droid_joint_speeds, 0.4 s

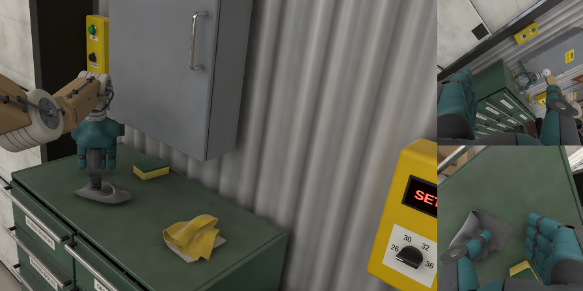R joints 40 28 49 27 -84 -17, 647 -420 36, 13 2 -99, 98 17 13, 78, tips 0 -56 180, 43 48 184, 14 48 184, -14 48 184, -43 48 184. L joints 32 17 33 114 -74 35, 647 133 100, 42 -91 -3, -44 -23 87, 156, tips 0 96 180, 43 -93 184, 14 -93 184, -14 -93 184, -43 -93 184. Torso joints 740. Camera -474 -667 634, 91 -8 -40, -4 -99 9

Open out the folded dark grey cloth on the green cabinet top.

[0.00, 0.00, 0.00, 0.00, 0.00, 0.00, 0.62, 0.000, 0.034, -0.004, 0.000, -0.015, -0.002, 0.000, -0.015, -0.002, 0.000, -0.015, -0.002, 0.000, -0.015, -0.002, 0.00, 0.00, 0.00, 0.00, 0.00, 0.00, 0.00, 0.000, 0.000, 0.000, 0.000, 0.000, 0.000, 0.000, 0.000, 0.000, 0.000, 0.000, 0.000, 0.000, 0.000, 0.000, 0.000]
